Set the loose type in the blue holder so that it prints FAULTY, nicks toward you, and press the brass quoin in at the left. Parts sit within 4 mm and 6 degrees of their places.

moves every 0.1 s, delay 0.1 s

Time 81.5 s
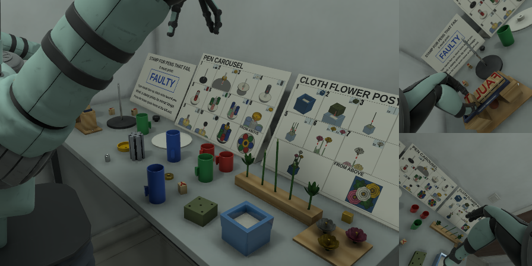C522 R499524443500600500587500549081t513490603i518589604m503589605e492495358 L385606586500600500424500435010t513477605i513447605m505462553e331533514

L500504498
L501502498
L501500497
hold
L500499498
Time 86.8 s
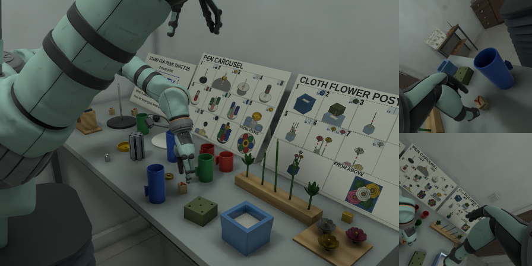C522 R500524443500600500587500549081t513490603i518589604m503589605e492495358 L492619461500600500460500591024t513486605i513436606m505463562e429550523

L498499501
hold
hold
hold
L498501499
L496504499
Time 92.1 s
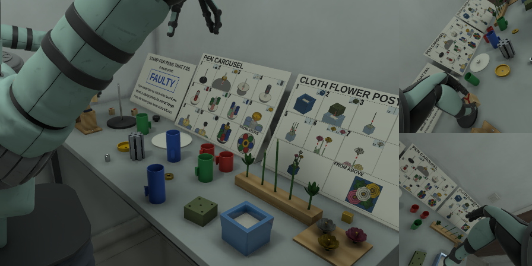C522 R499524443500600500587500549081t513490603i518589604m503589605e492495359 L405593561500600499404500472010t513477604i514447605m505462553e328532511

L465499540501482501500
L465501539501483500500
L465503539501483500500e503503505
L466506538501484501500e505504507
L472511532501486501500t503489497e507504509
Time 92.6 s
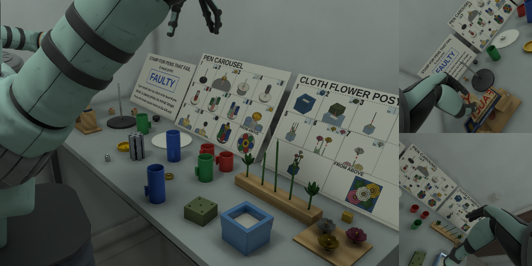C522 R499524443500600500587500549081t513490603i518589604m503589605e492495359 L386595583501600499417500444010t513477604i514447605m505462553e328533512

L479515524501489501500
L489516513
L496514503
L499507499
L500500499501499500500t500489497i501510497
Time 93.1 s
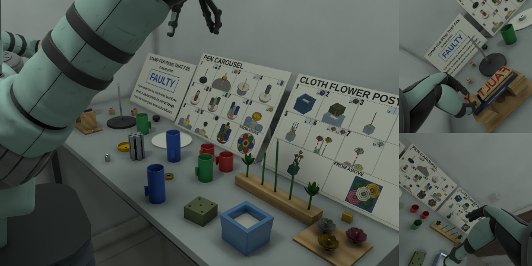C522 R499524443500600500587500549081t513490603i518589604m503589605e492495358 L380603590500600500423500436010t515477604i514447605m505462553e331534515

L500498499
hold
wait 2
L500498498
hold
L500498497
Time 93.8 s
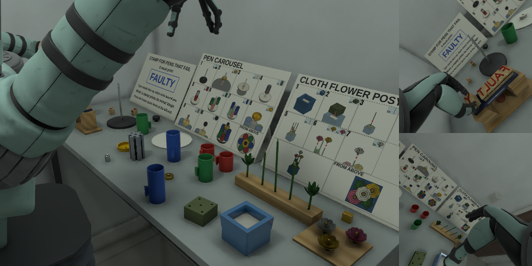C522 R499524443500600500587500549081t513490603i518589604m503589605e492495359 L380603590500600500424500435010t514477604i513447605m505462553e331534514

hold
L500497499
hold
L500498498
L502499497500501500500t499489497
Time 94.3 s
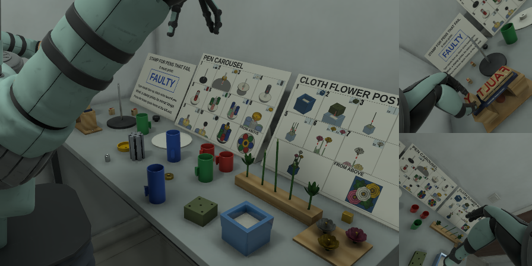C522 R499524443500600500587500549081t513490603i518589604m503589605e492495359 L381603589500600500424500435010t514477604i513447605m505462553e331534514

L504500497500502500500
L504500497500502500500
L501501498
L499501499
L499501499
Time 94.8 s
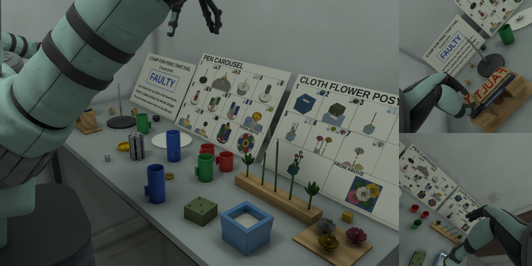C522 R499524443500600500587500549081t513490603i518589604m503589605e492495359 L382604589500600500422500437010t513476604i513447605m505462553e331534515

L500502498
L500502498
L500503499
L500504499
L501502497
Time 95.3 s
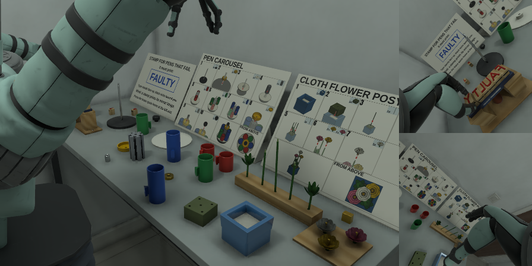C522 R499524443500600500587500549081t513490603i518589604m503589605e492495358 L382607589500600500422500437010t512476604i513447605m505462553e332535516

L501500496
hold
L500499499
hold
hold
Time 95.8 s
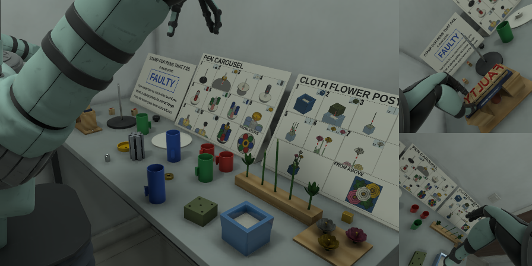C522 R499524443500600500587500549081t513490603i518589604m503589605e492495358 L382608588500600500422500437010t512476604i513447605m505462553e332535516

hold
Lt501495499i501505499
Lt500501500i500501500
Li500499500
Lt500501500i500498500
Lt500502500i500498500
L500497498t500503500i500497500
L500493498t500509500i500491500m500501503
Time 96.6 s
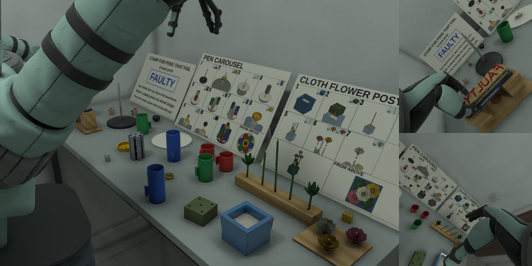C522 R499524443500600500587500549081t513490603i518589604m503589605e492495359 L382608588500600500422500437013t512479604i513444606m505462553e332535516

L499487499t500507500m500500505
L501478499m500500505
L506472497500501500500m500500505e498498498
L519471496498504499500m500500504
L531474495497506497500m500501504
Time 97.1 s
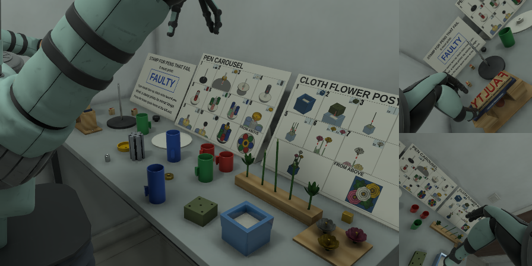C522 R499524443500600500587500549081t513490603i518589604m503589605e492495358 L384598588500600500421500438025t512486604i513436606m505463559e331533515

L535483494497507497500
L534491494497507498500
L525495496497505498500
L516497497498503498500
L507498497
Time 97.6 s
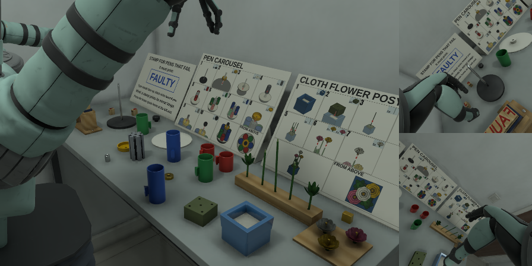C522 R500524443500600500587500549081t513490603i518589604m503589605e492495359 L401592586504600493415500447025t512486604i513436606m505464562e338532520

hold
L500498498
hold
hold
B500499498
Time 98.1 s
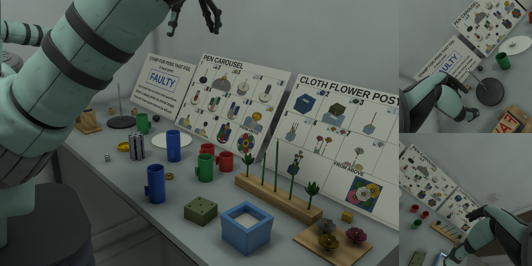C522 R499524443500600500587500549081t513490603i518589604m503589605e492495358 L402592586504600493415500448025t512486604i513436606m505464562e338532520

B501499496
hold
hold
hold
B500500499
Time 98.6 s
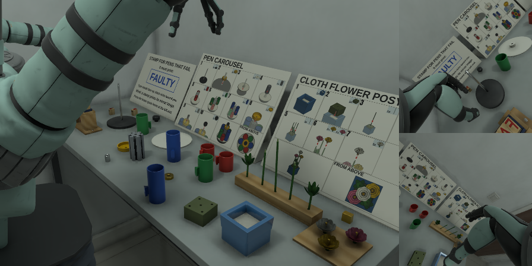C522 R500524442500600500587500549081t513490603i518589604m503589605e492495358 L404592585504600493414500448025t512486604i513436606m505464562e339532521

B500500497
B500499497
B500499497
B501499496
B501499495
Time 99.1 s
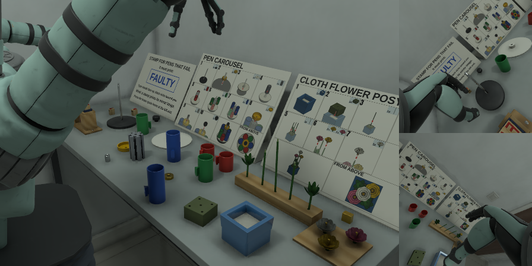C522 R501524440500600500588500548081t513490603i518589604m503589605e492495356 L406592585504600493414500449025t512486604i513436606m505464562e341532521

B501499495
B501499495
B501499494
B501499493
B501499493
